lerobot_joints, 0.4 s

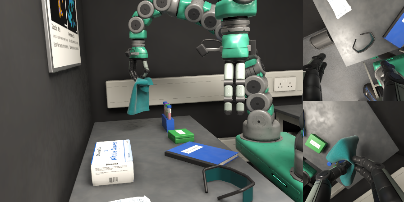R joints 32 7 -14 13 26 34 23, 598 -293 253, 4 -3 -100, 80 -60 5, 1, tips 0 -13 145, 12 5 146, -12 5 146. L joints 5 -1 15 21 -31 33 60, 400 400 251, 0 0 -100, -37 -93 0, 126, tips 0 75 145, 12 -74 147, -12 -74 147. Camera 626 1010 365, -6 -98 -16, -100 7 -5
{"right_j1.pos": 32.2, "right_j2.pos": 6.8, "right_j3.pos": -14.0, "right_j4.pos": 12.5, "right_j5.pos": 25.9, "right_j6.pos": 34.2, "right_j7.pos": 22.8, "right_grip.pos": 1, "right_thumb_x.pos": 0.0, "right_thumb_y.pos": -13.1, "right_thumb_z.pos": 144.8, "right_index_x.pos": 11.5, "right_index_y.pos": 4.7, "right_index_z.pos": 146.1, "right_middle_x.pos": -11.5, "right_middle_y.pos": 5.0, "right_middle_z.pos": 146.4, "left_j1.pos": 5.5, "left_j2.pos": -1.3, "left_j3.pos": 15.4, "left_j4.pos": 21.3, "left_j5.pos": -31.1, "left_j6.pos": 32.7, "left_j7.pos": 60.2, "left_grip.pos": 100, "left_thumb_x.pos": 0.0, "left_thumb_y.pos": 75.1, "left_thumb_z.pos": 145.4, "left_index_x.pos": 11.5, "left_index_y.pos": -74.1, "left_index_z.pos": 146.5, "left_middle_x.pos": -11.5, "left_middle_y.pos": -74.1, "left_middle_z.pos": 146.5}

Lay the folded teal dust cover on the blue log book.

{"right_j1.pos": 29.0, "right_j2.pos": 4.8, "right_j3.pos": -17.5, "right_j4.pos": 13.3, "right_j5.pos": 34.4, "right_j6.pos": 34.7, "right_j7.pos": 33.7, "right_grip.pos": 0, "right_thumb_x.pos": 0.0, "right_thumb_y.pos": -1.1, "right_thumb_z.pos": 139.6, "right_index_x.pos": 11.5, "right_index_y.pos": -3.9, "right_index_z.pos": 142.1, "right_middle_x.pos": -11.5, "right_middle_y.pos": -5.0, "right_middle_z.pos": 141.7, "left_j1.pos": 5.5, "left_j2.pos": -1.3, "left_j3.pos": 15.4, "left_j4.pos": 21.3, "left_j5.pos": -31.1, "left_j6.pos": 32.7, "left_j7.pos": 60.2, "left_grip.pos": 100, "left_thumb_x.pos": 0.0, "left_thumb_y.pos": 75.2, "left_thumb_z.pos": 145.4, "left_index_x.pos": 11.5, "left_index_y.pos": -74.1, "left_index_z.pos": 146.5, "left_middle_x.pos": -11.5, "left_middle_y.pos": -74.1, "left_middle_z.pos": 146.5}
